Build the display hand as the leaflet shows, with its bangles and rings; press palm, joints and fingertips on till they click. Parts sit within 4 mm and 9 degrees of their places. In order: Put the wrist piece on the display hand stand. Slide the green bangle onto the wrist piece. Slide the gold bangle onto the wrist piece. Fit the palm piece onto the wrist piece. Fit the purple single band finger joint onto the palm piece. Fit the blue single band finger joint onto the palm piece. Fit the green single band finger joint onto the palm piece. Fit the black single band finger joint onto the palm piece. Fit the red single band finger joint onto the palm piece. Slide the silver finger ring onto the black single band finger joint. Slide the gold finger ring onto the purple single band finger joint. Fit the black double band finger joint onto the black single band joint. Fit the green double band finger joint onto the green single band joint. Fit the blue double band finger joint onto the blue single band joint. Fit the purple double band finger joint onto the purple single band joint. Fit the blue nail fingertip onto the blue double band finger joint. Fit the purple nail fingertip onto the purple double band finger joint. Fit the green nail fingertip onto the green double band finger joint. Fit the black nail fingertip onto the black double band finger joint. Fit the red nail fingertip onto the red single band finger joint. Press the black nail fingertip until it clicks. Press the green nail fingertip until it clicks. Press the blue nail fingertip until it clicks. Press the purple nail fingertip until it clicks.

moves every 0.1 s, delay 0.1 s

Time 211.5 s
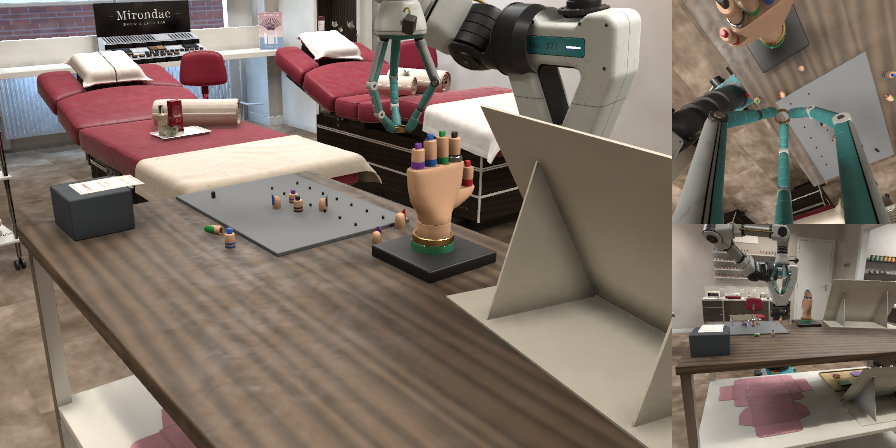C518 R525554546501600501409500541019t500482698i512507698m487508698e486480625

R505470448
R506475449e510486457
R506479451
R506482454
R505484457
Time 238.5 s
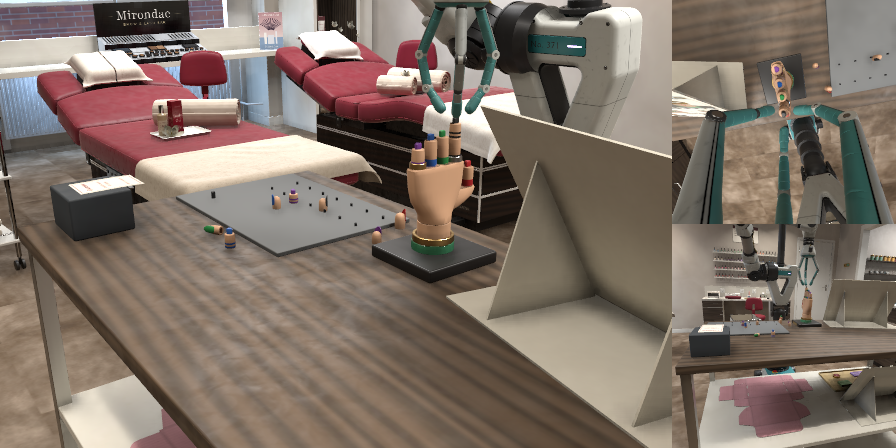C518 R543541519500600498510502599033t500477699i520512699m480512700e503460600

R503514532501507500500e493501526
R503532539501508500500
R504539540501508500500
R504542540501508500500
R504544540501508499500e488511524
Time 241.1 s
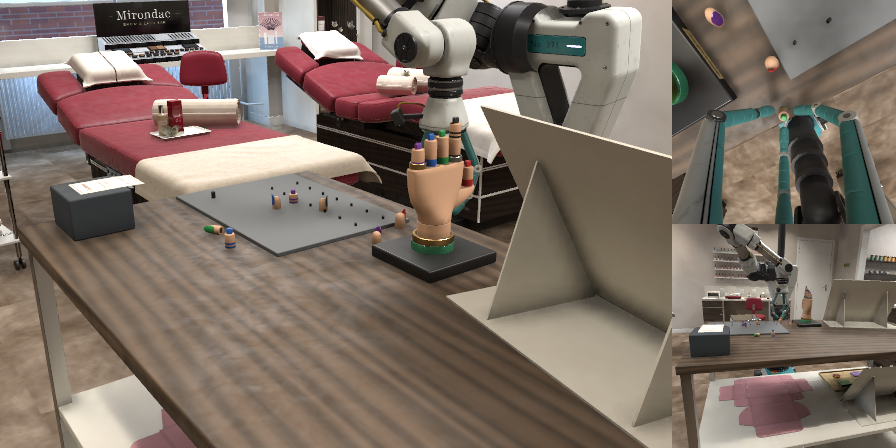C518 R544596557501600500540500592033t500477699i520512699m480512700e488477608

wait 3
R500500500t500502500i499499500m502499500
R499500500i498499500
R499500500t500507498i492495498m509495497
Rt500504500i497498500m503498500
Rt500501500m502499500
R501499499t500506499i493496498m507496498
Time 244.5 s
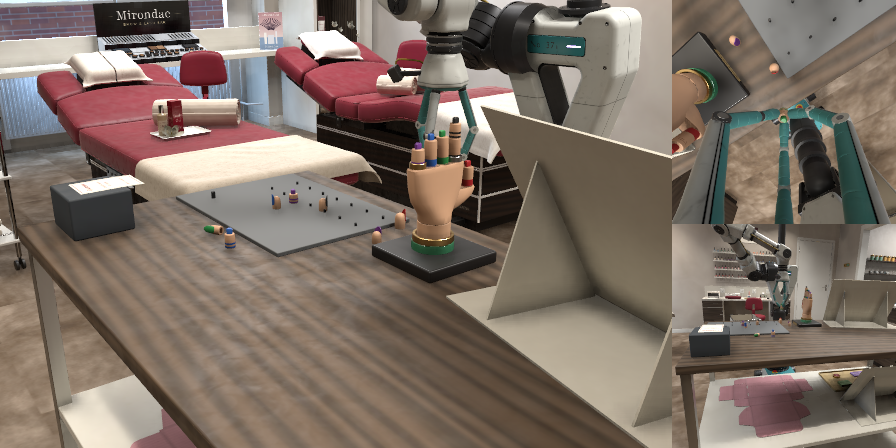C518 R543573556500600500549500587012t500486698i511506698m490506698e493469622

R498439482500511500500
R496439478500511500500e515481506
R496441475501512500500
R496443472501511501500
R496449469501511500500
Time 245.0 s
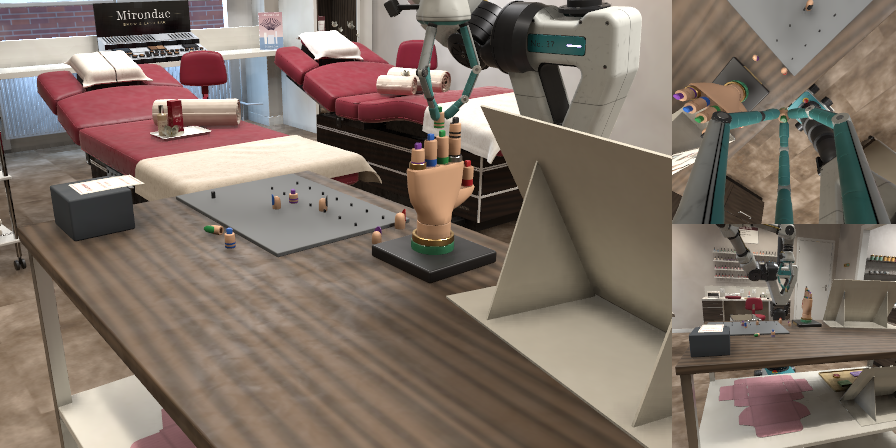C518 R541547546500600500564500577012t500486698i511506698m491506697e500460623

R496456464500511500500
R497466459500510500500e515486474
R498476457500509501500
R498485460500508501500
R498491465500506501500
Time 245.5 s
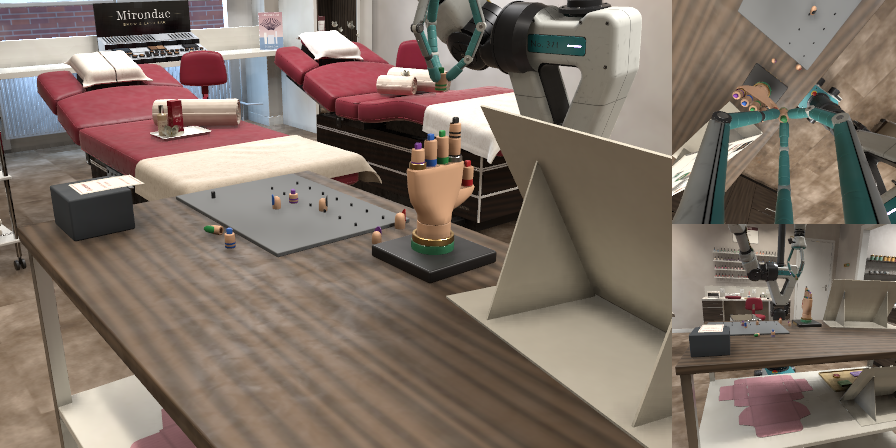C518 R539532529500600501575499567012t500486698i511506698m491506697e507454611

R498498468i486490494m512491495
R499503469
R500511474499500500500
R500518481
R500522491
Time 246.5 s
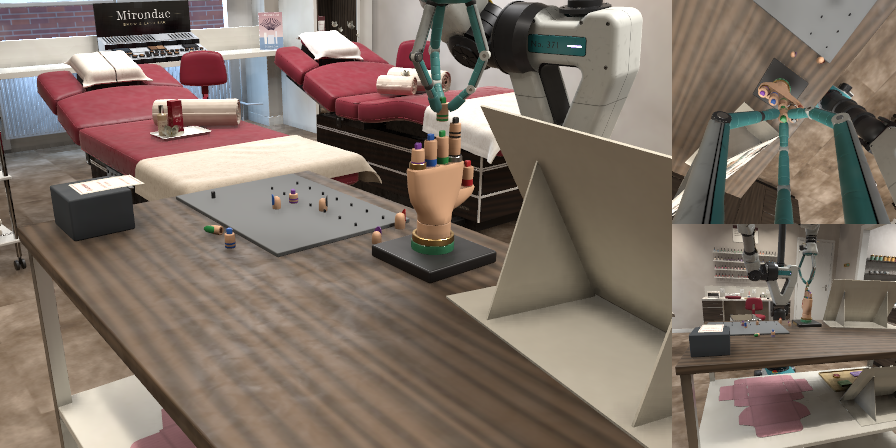C518 R538543515500600500576499565012t500486698i511506698m490505698e507457597

hold
hold
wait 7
R502500500
R502501500500501501500
R502502500500501502500
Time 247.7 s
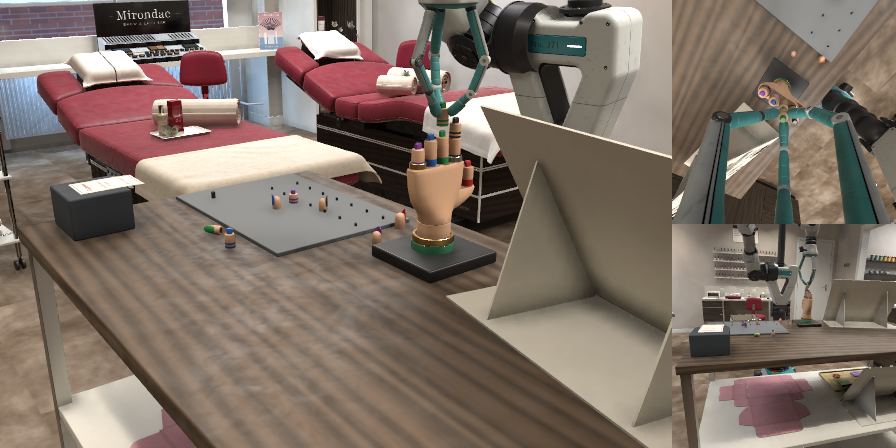C518 R538544515500600500576500565012t500486698i511506698m491505697e507457597

R502503500499501502500
R502502500499501502500
R502502500m510492495
R502501500500500501500
hold
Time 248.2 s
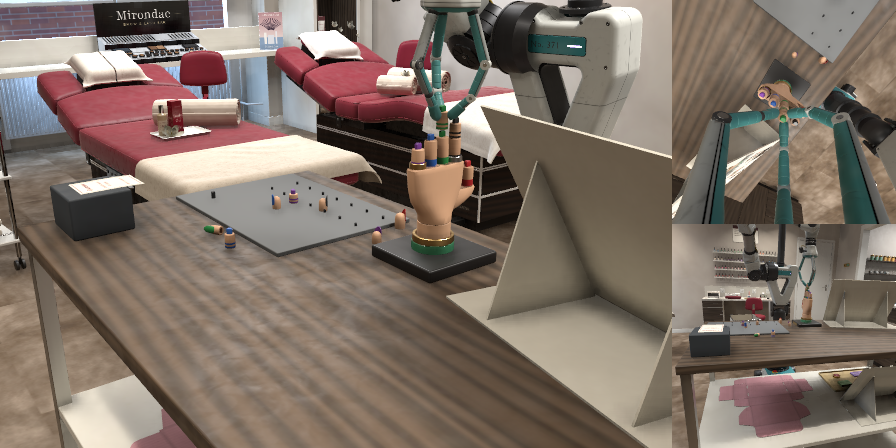C518 R538545515498600499577502563012t500486698i511506698m490505697e508456597

R501501500
R501501500
R501502500
hold
R501502499
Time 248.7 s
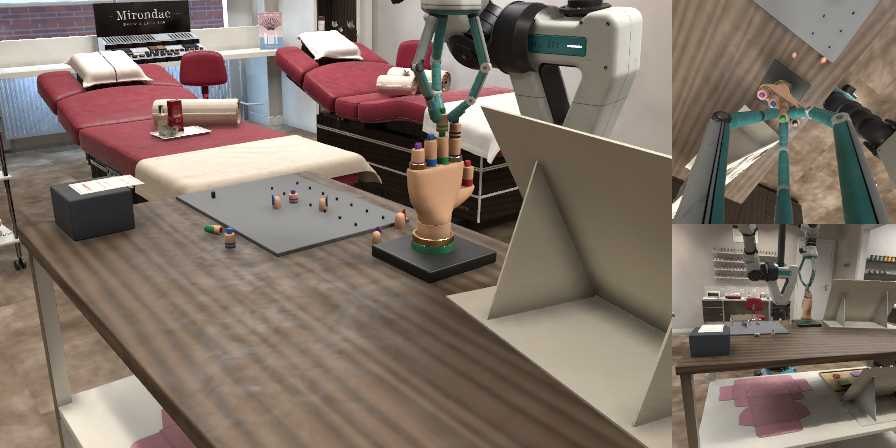C518 R538546515498600500577502564012t500486698i511506698m490505697e508457597

R501502499
R502503499
R502504500t501512496i488489494m510493496
R502504500
R501505500
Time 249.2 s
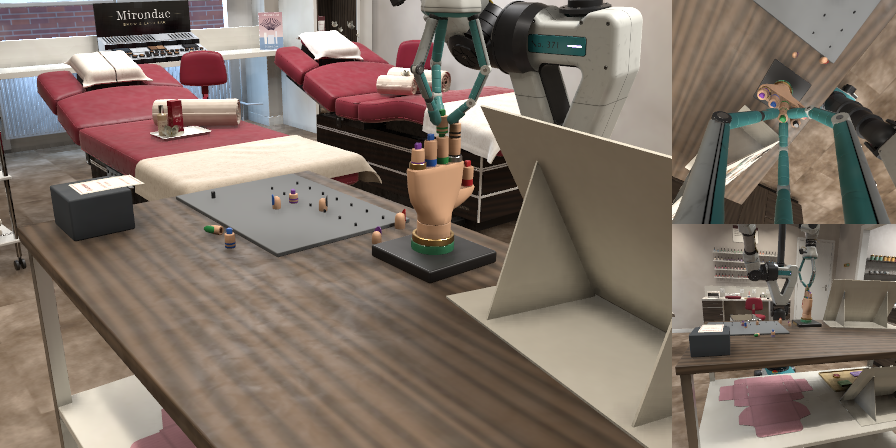C518 R538547515498600499577502564012t500485698i511505697m490505697e507457596

R501505500
R501505500
R501505500
R501505500
hold
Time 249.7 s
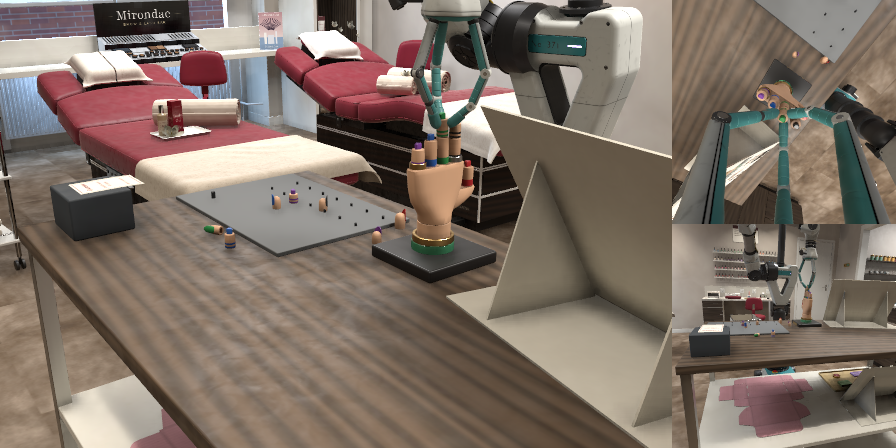C518 R538548515498600499577502564012t500486698i511505697m490505697e507457596

hold
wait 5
R501502501
R501500501
R502498501
R502497501
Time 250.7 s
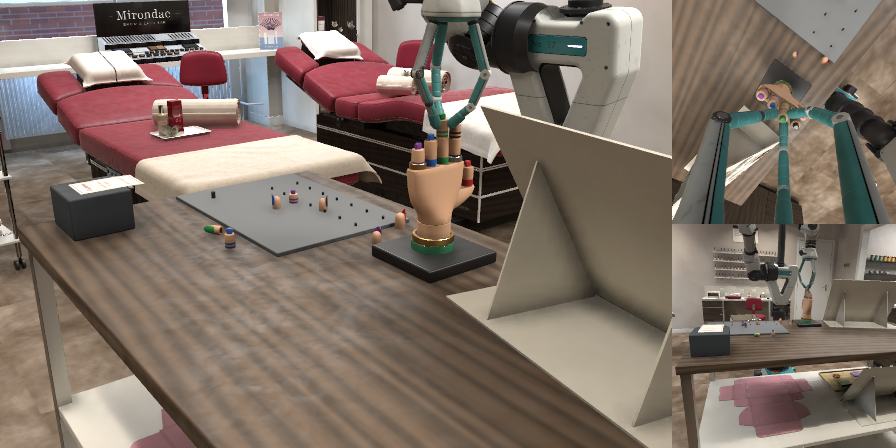C518 R538548515498600499577502564012t500486698i511505697m490505697e507457596

R503497501
R503496501t501513495m509493496
hold
hold
hold
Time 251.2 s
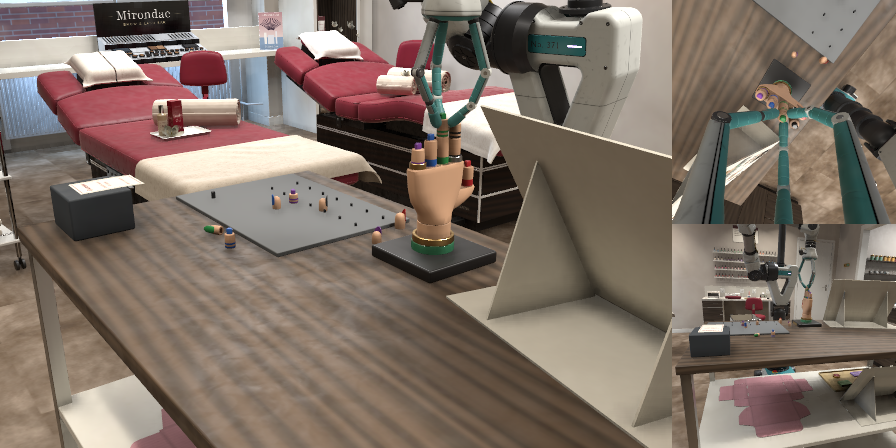C518 R538548515498600500577502564012t500486698i511506697m490505697e507457597

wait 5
R501498500
R501499500t500510497i491491496m507495498
Rt500503499i497497499m502498499
Rt500499500i501500500m499500500
R501500499t500499500i501501500m499500500
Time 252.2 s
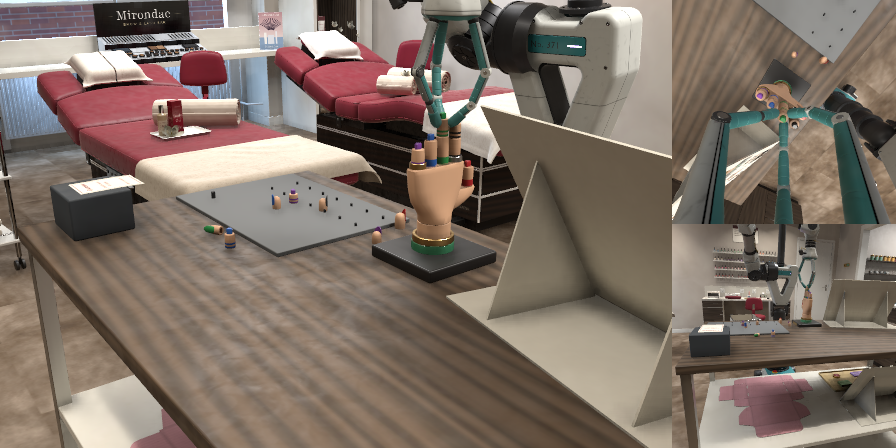C518 R538548515498600499577502564015t500484698i512506698m489506698e507457597

Rt500501500i500500499m501500500
R500500499t500500499m500500499
Rt500497500i502501500m498501500
Rm497501500
R501499500t500497500i503501500m497501500
R501498500t500497501i505503501m494503501
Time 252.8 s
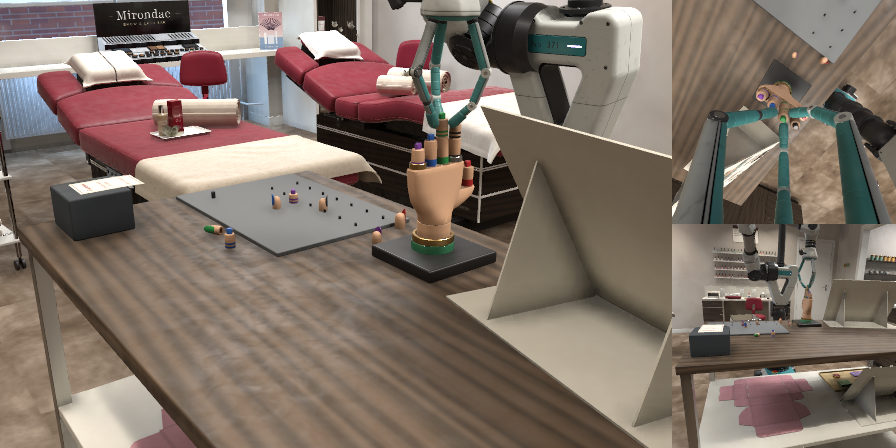C518 R538548515498600500577502564020t500481698i514508698m487507698e507457597

R502497500t500497501i505503501m494504501
R502497500t500497501
Ri502502501m498502501
hold
Rm499501501
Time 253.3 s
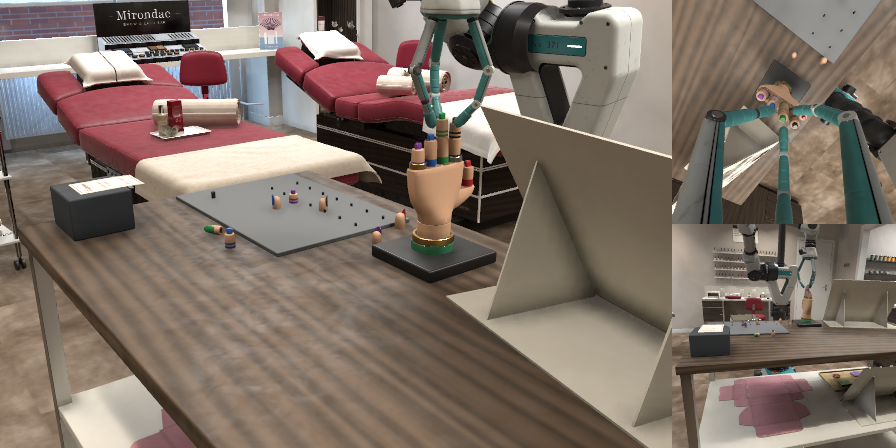C518 R538547515498600500577502564033t500477699i520512699m480511700e507457597

hold
R501498499
R501495499
R502490499
R502482500
R502474500
R498470501500501500500
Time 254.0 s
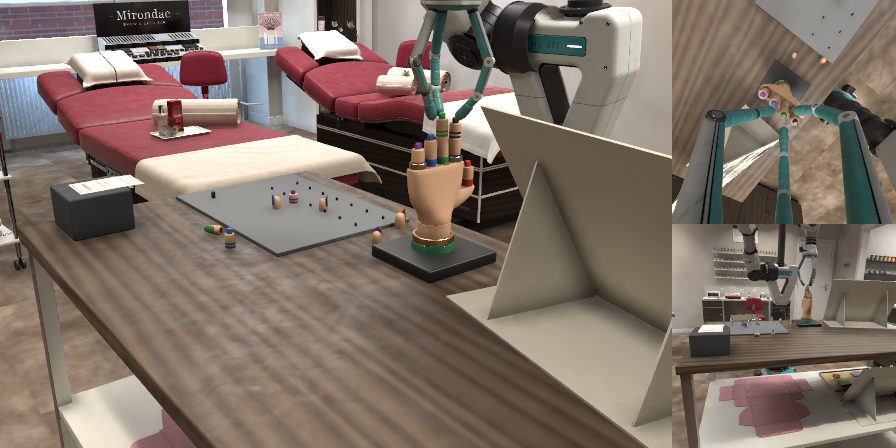C518 R538542515498600499577502564033t500477699i520512699m480512700e508456598

R493472501500503500500
R478486504500505500500e496500513
R462501507500508500500
R450516510500510500500
R446524511500510500500
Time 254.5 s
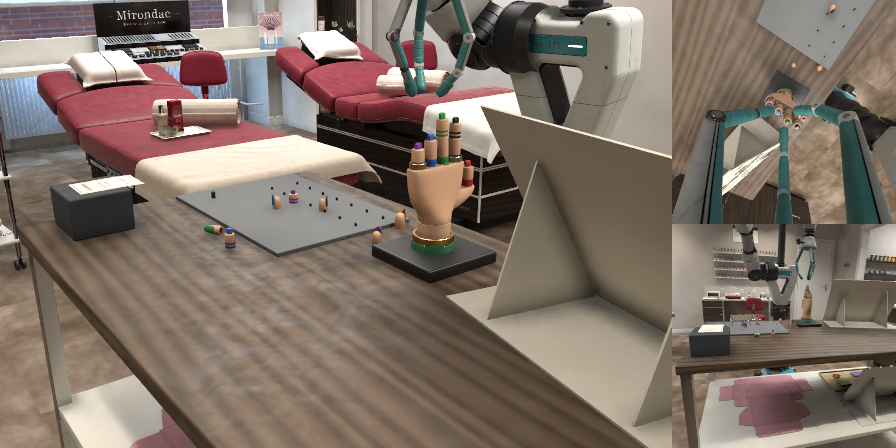C518 R526538517498600499582502557033t500477699i520512699m480512700e505457604

R445527510500510500500
R445528509500511500500
R446527509500511500500
R446528510500511500500e475529512
R446527511500511500500
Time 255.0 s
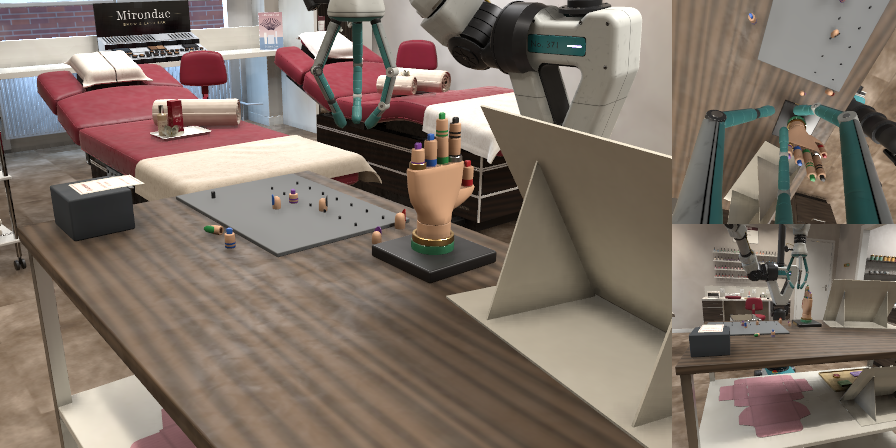C518 R501550521499600500591501542033t500477699i520512699m480512700e495467610

R446528511500511500500e474537512
R446528511500511500500
R447528510500510501500
R447527510500510501500e483530507
R450526511500510501500e482533507
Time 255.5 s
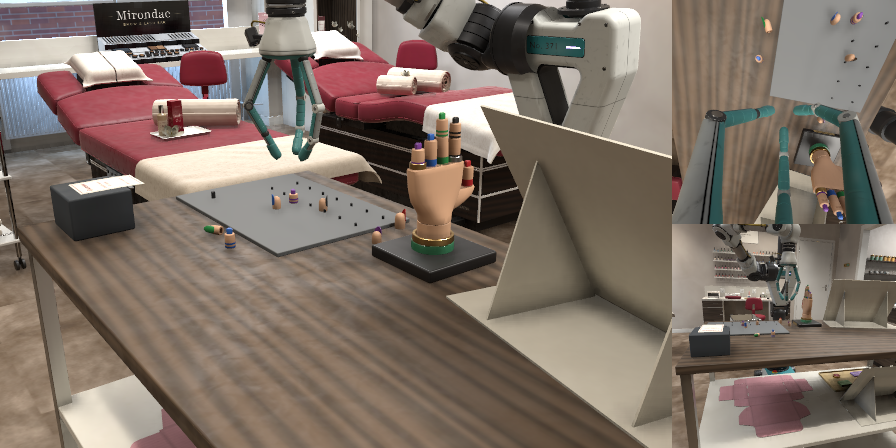C518 R476563525500600500596500527033t500477699i520512699m480512700e486480614

R453526511500510500500
R457526510500509500500
R466528507500508501500
R473529505500507501500
R481530503499505501500
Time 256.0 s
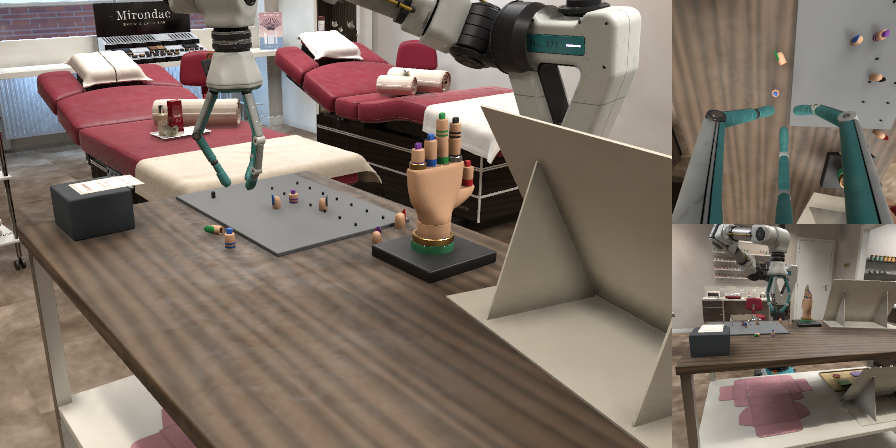C518 R457576529501600500599500513033t500477699i520512699m480512700e481491615

R487529502
R494529501e492524500
R498527500
R501525499
R501522499
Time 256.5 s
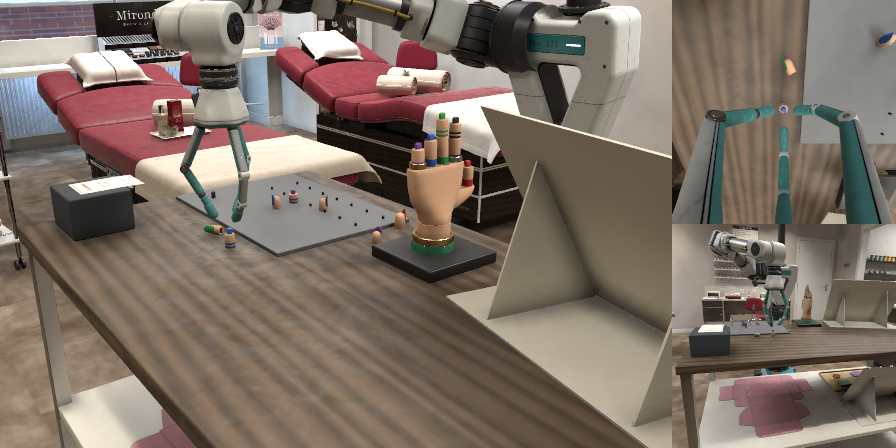C518 R453589529500600499599500511033t500477699i520512699m480512700e478500614

R502518499
R502515500
R501510500
R501506501
R501503501
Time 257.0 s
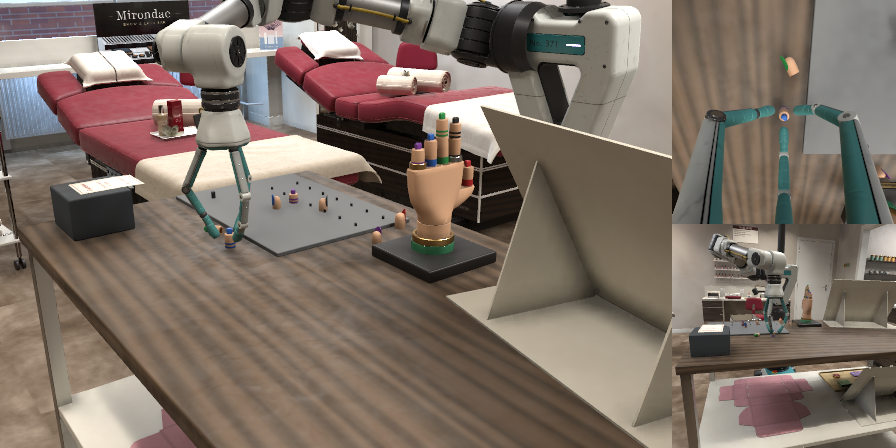C518 R453596529500600499599500511033t500477699i520512699m480512700e477503614

hold
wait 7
R502499500t500501500i499499500m503499500
R502500500t500502500i497498499m504498499
Rt500507498i491494497m510494497
R501500500t500503500i497498500m503498500
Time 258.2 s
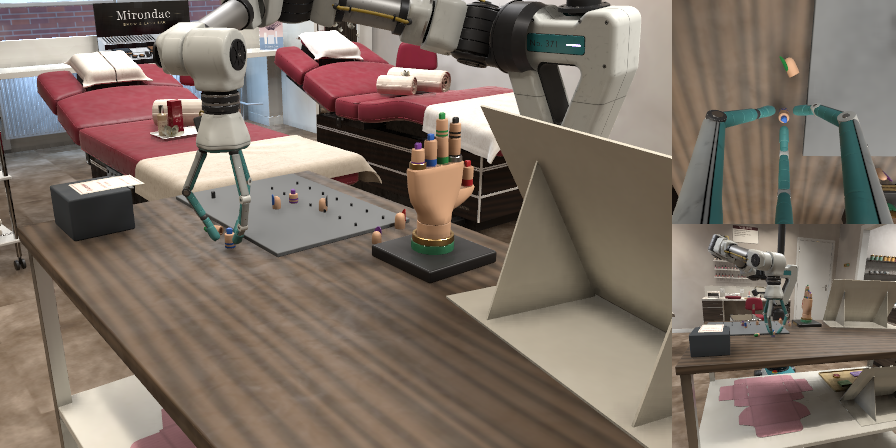C518 R453597529500600499599500511028t500479699i518510699m483510699e477503614

Rt500501500i499499500m502499500
Rt500506499i493496499m508496498
Rt500499500i501501500m500500501
Rt500504499i494497498m505497498
Rt500498502i504502502m495503502
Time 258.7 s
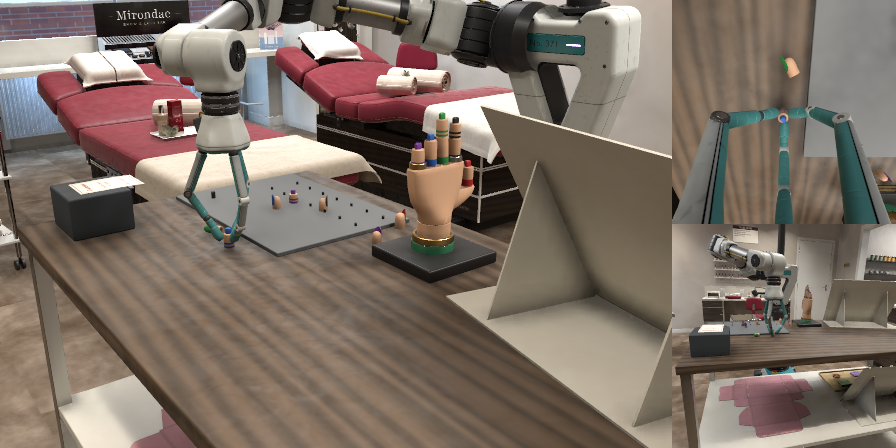C518 R453597529500600499599500511017t500483698i513507698m489507699e477503614

Ri501501502m498501501
Rt500501500i499499500m503498500
Rt500509497i488493496m512493496
Rt500502500i500500501m499500500
Rt500501500i499500500m501500500
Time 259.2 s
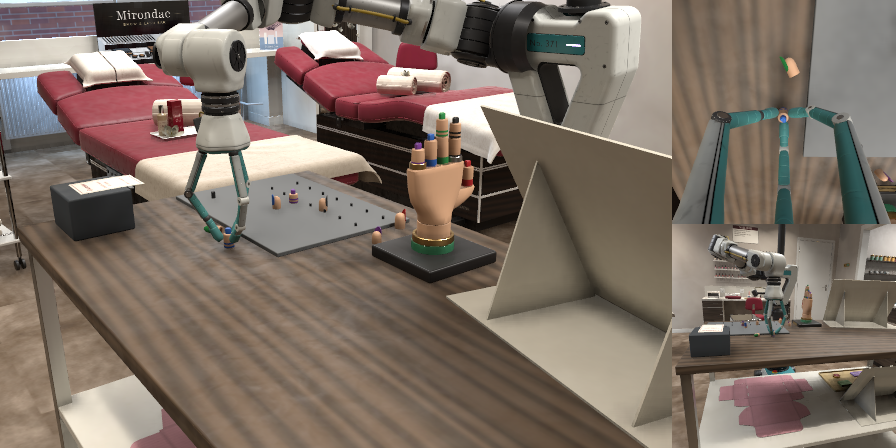C518 R453597529500600499599500511013t500485699i511506698m490506699e477503614

Rt500506498i492495497m508495497
Rt500512496i484490493m516491494
Rt500513496i483490493m517490493
Rt500513496
hold
Ri484490493
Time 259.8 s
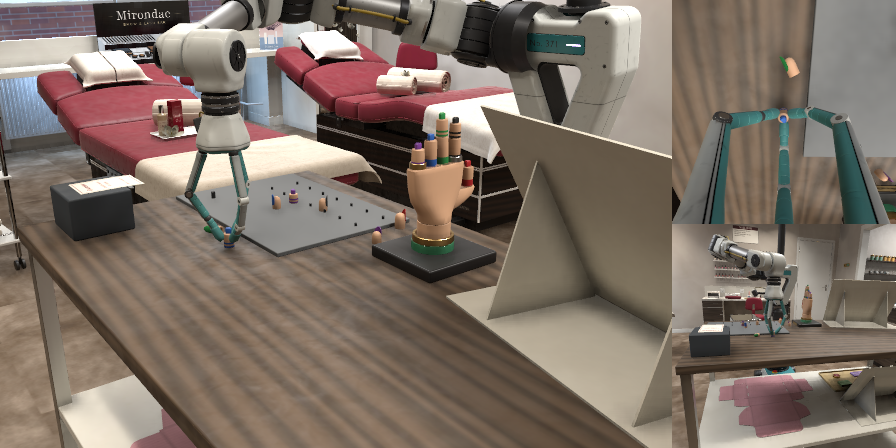C518 R453597529500600499599500511012t500486699i511506699m491506699e477503614

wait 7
R502495500
R502490500
R503482500
R503476500i484489493
R503473500
R503471500501498500500
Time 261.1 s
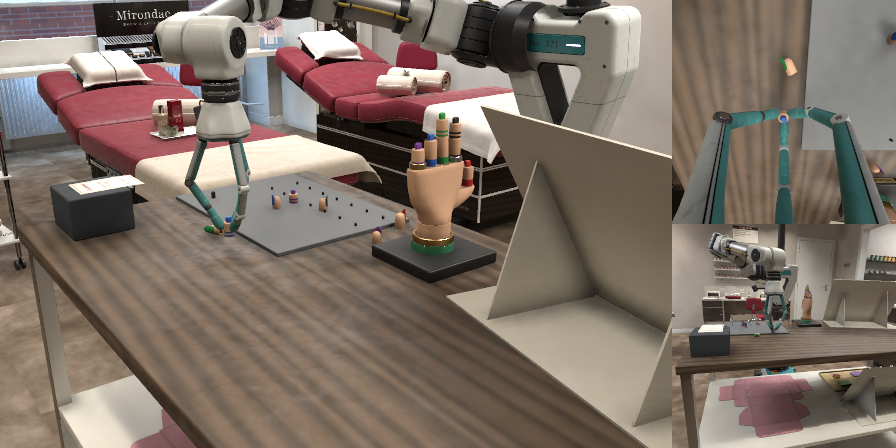C518 R453590529500600499599500511012t500486699i511506699m491506699e478500615

R505466499501495500500
R510461497500492500500
R520455495500489500500
R530453494500487500500
R539455491501486500500e509478498
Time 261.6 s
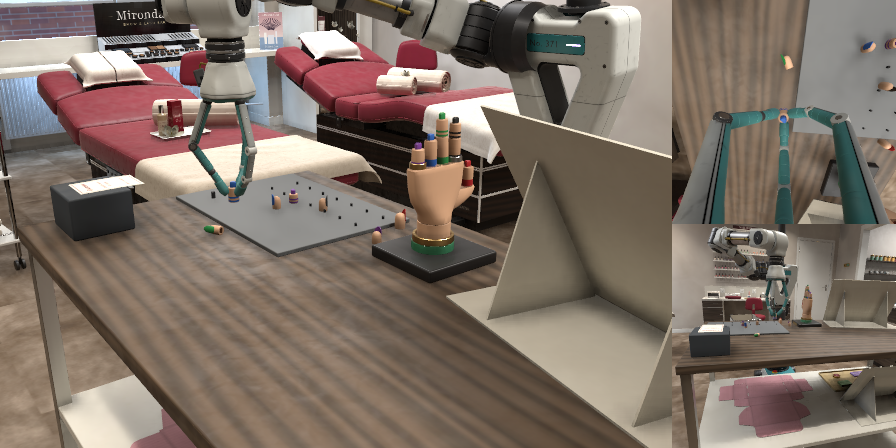C518 R459573528500600499597500524012t500486699i511506699m491506699e480493616

R545459489501486500500
R548462488501486500500
R549462488500486500500
R549461489500486499500
R549462489500486499500
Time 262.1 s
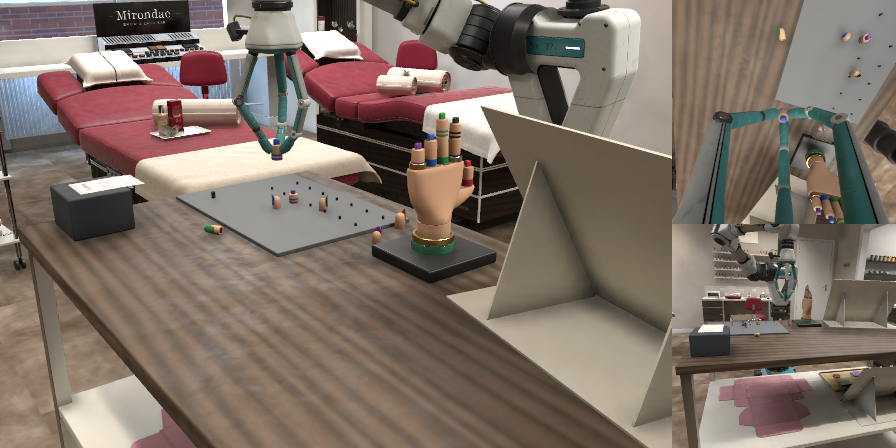C518 R480556524500600499590500544012t500486699i511506699m491506699e484484613

R549463488500486499500
R550465487500485500500e511481487
R551467487500486500500
R553469487500486500500i483490492
R552474488500487499500
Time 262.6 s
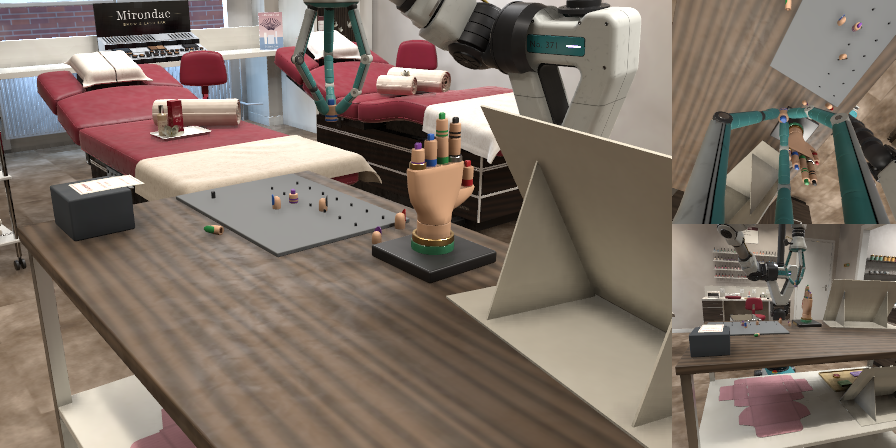C518 R502540519500600499578501563012t500486699i511506698m491506699e490475607

R549479489500487499500
R541486491501489499500
R534490493500492500500
R532493493
R534494492500498500500e510491488
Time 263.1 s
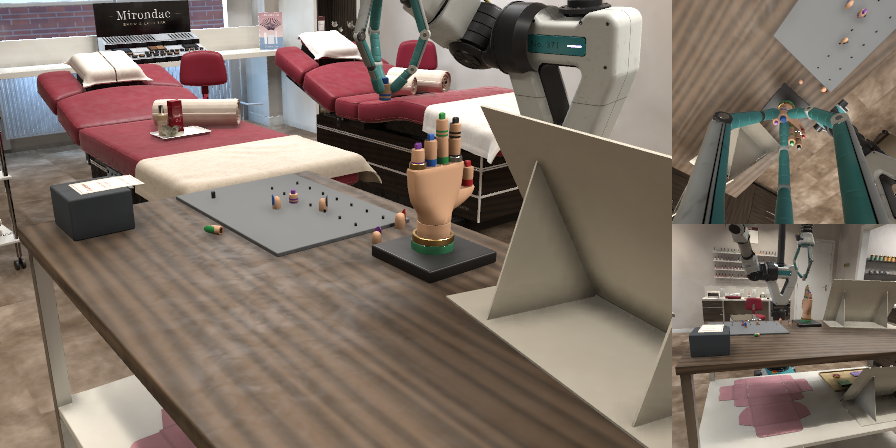C518 R519534515500600500567500574012t500486699i510506698m491506699e494470600

R536497491
R535502491
R528511493
R519518496
R510521498499500499500
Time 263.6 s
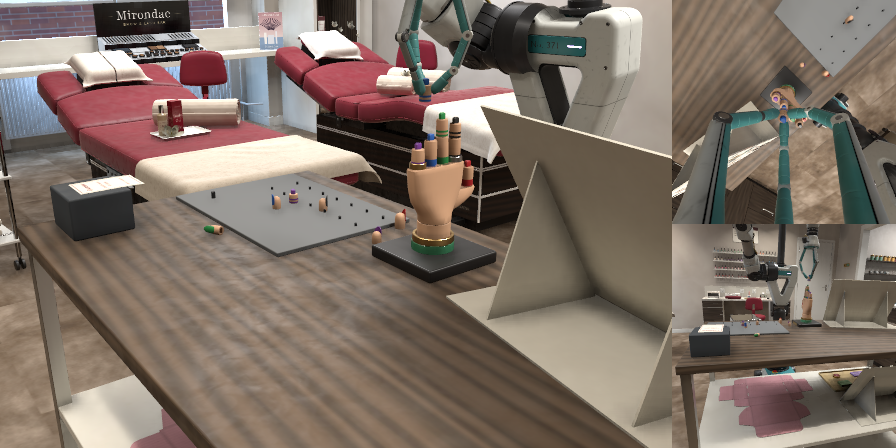C518 R533537512500600500567500574012t500486699i510506698m491506699e498468594

R504520499
R502516500
R502513500
R502509500
R502506500
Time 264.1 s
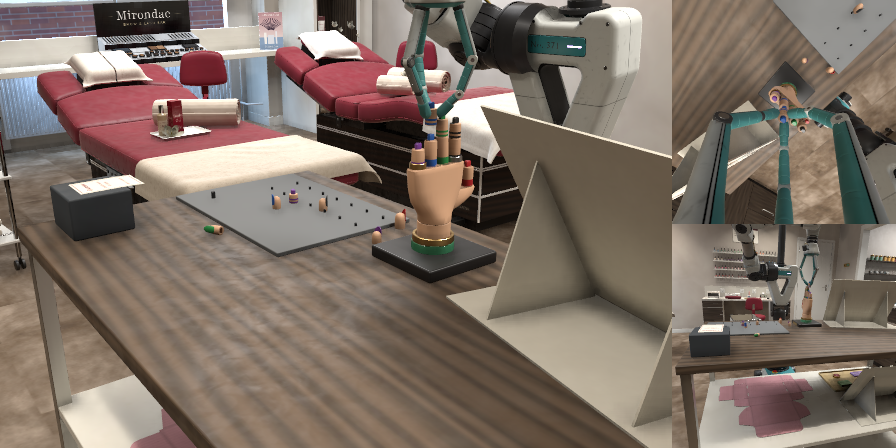C518 R534544512501600499567500574012t500486699i510506698m491506699e496471593

R502503500
hold
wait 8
R501500500500500501500
R501501501
hold
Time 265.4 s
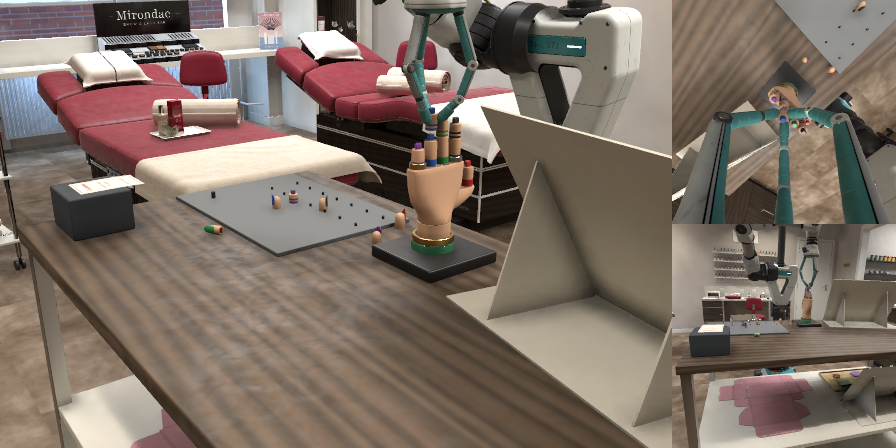C518 R533545512501600499567500574012t500486699i510506698m491506699e496471593

R502501501
hold
R502501500
hold
R501501499
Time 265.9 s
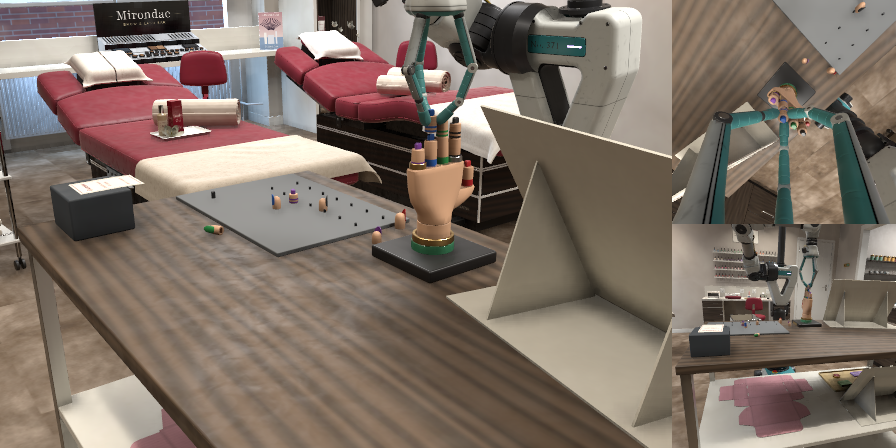C518 R534546512500600499567500574012t500486699i510506698m491506699e496471593

hold
R501501500
R502501500
R502502500
R502502500
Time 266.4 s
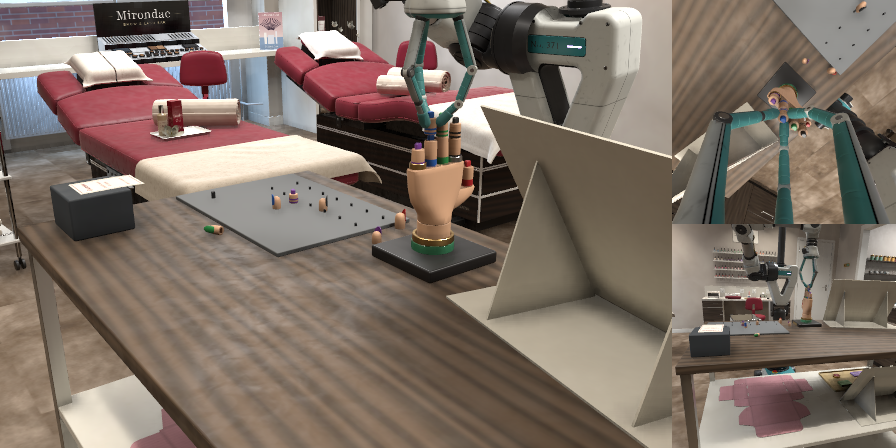C518 R533547512500600499567500574012t500486699i510506698m491506699e496472593

R502503500
R502503500
R502503500
R502504499
R501504499
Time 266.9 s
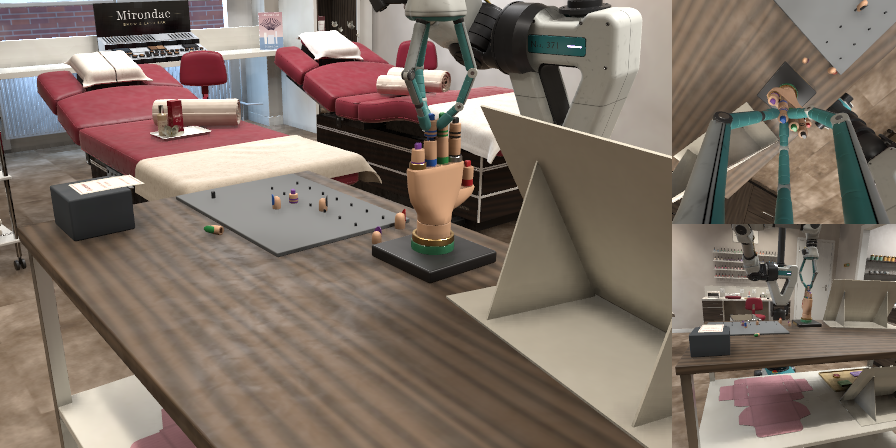C518 R534548512500600499567500574012t500486699i510506698m491505699e495472593

R501505499
hold
R501505500
hold
hold
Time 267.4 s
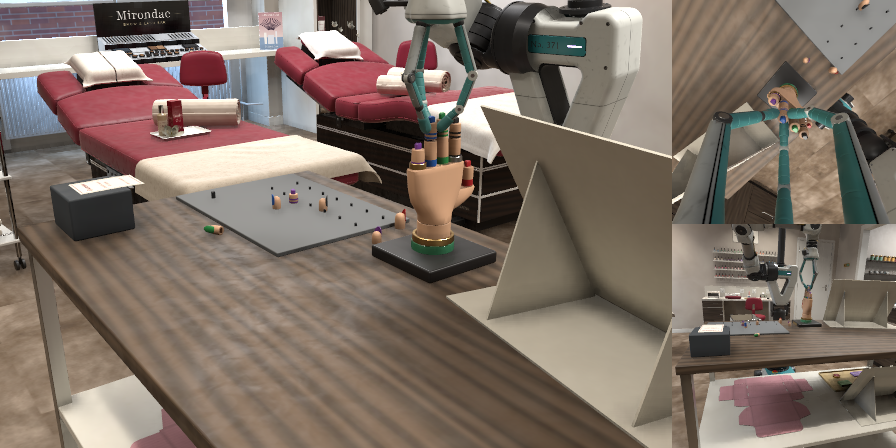C518 R534549512500600499567500574012t500486699i510506698m491505699e495473593

hold
Ri484489493
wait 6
R501500500
R501498500
R501497500
R501496500
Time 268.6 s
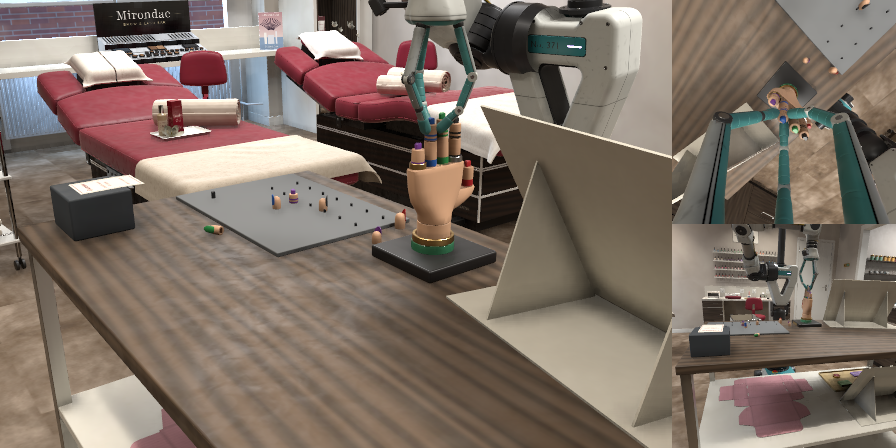C518 R534549512500600499567500574012t500486699i510506698m491505699e495473593

R502495501
R502495501
hold
hold
hold
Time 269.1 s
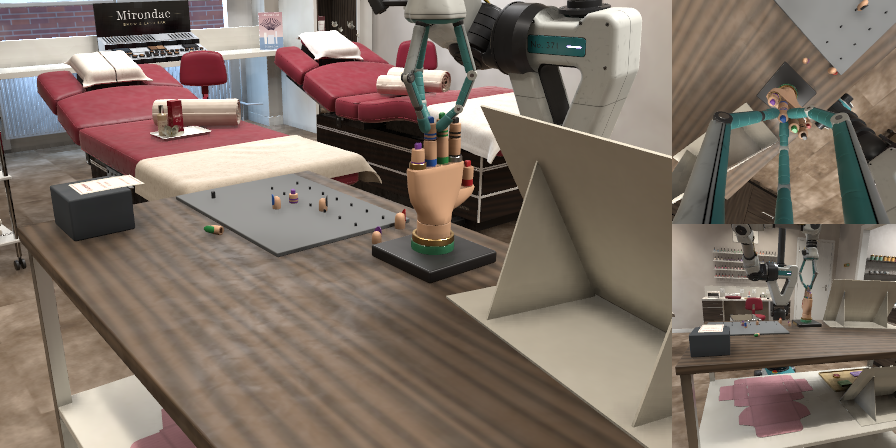C518 R533548512500600499567500574012t500486699i511506698m491505699e495472593

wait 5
R502496500
R502494500
R502493500
R502492500e502496502
R502493500
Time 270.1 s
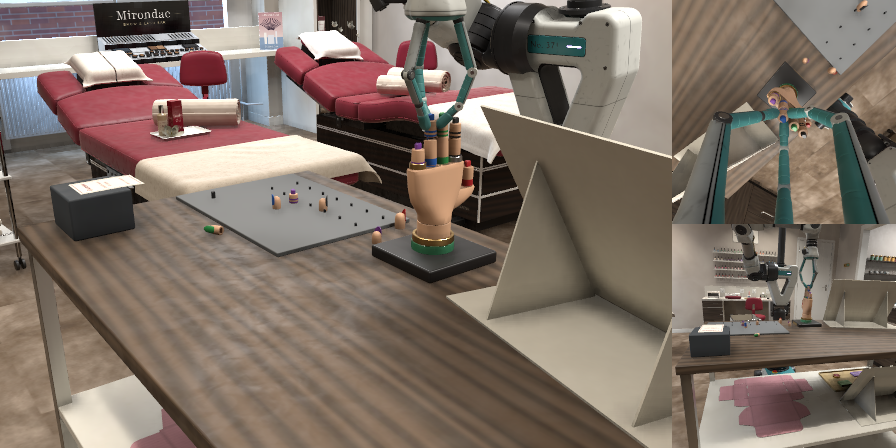C518 R534547512500600499567500574012t500486699i511506698m491505699e496471593

R502495500
R501498499
hold
hold
hold
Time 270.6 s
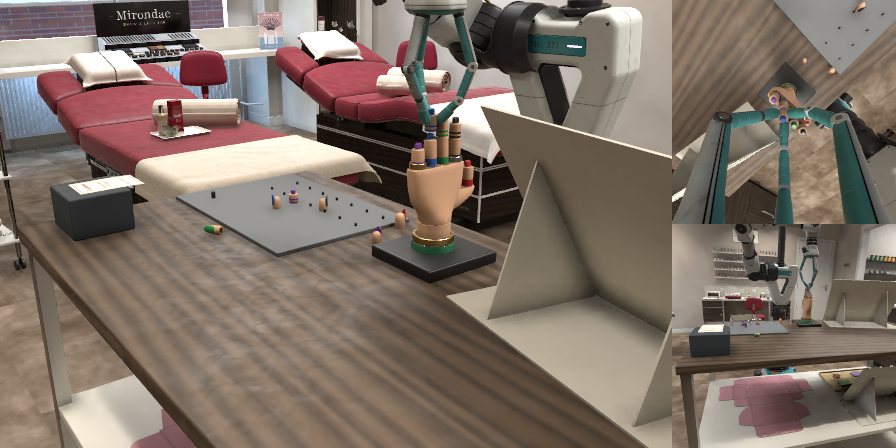C518 R534546512500600499567500574012t500486699i511506698m491505699e496471593

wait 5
R502500500500501500500
R502501501499502500500
R501502501
R501501501499502500500
R501501500
R502501500
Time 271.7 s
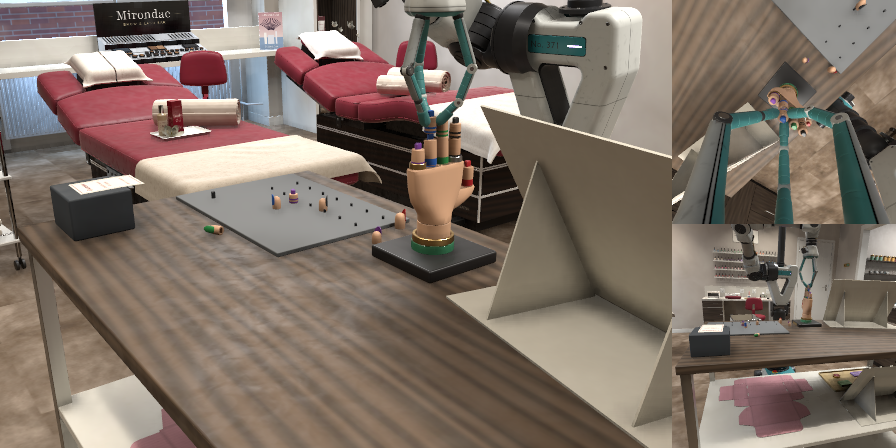C518 R533546512501600498569501573012t500486699i511506698m491505699e496471594

R502501500
R502501500
R502501500
R502502500
R502502500
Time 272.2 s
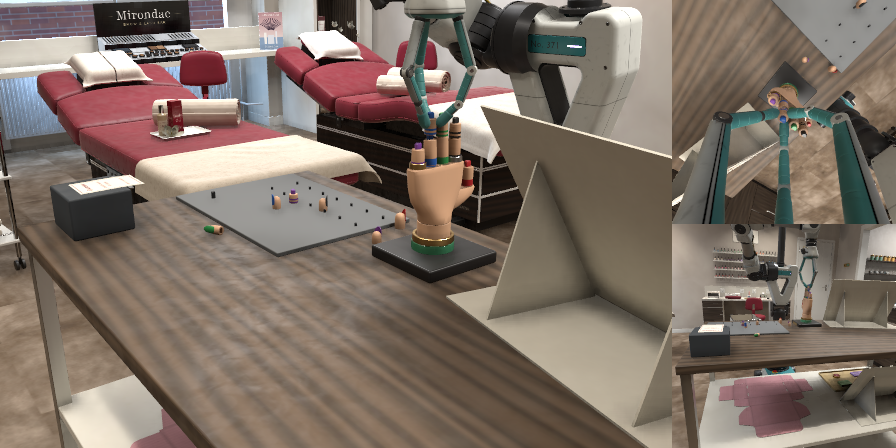C518 R533547512501600498569501572012t500486699i511506698m491505699e496471594

R502503500
R502503499t501513495i484491493m516490493
R502504499
R501504499
R501504499
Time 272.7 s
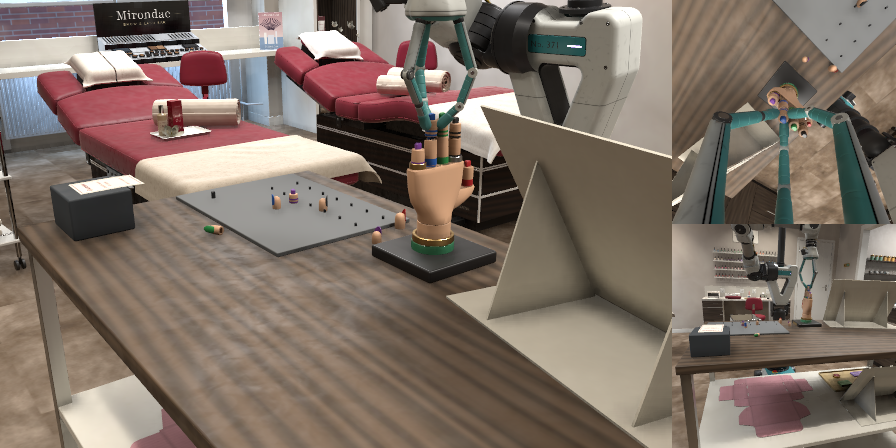C518 R534548512501600498569501572012t500486698i510506698m491505699e496471594

R500505500
R500505500
R500506500
R501506500
R501505500
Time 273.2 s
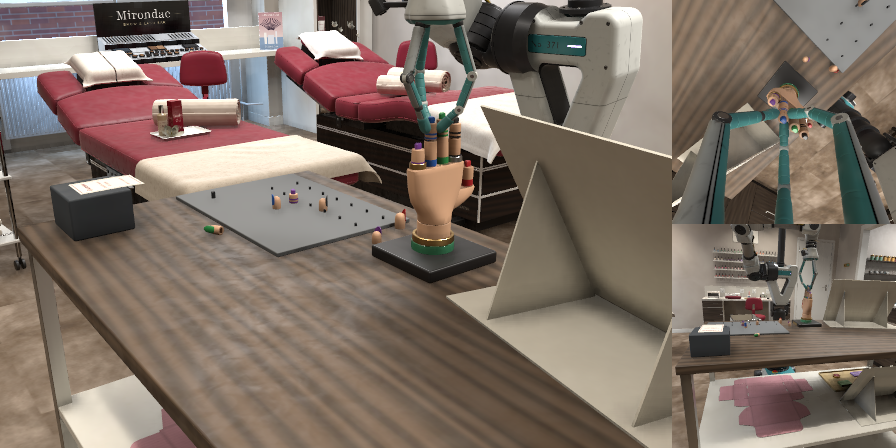C518 R534549512501600498569501572012t500486698i510506698m491505698e495472594

R501505500
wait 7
R500502500
R501500500
R501499500
R501497500
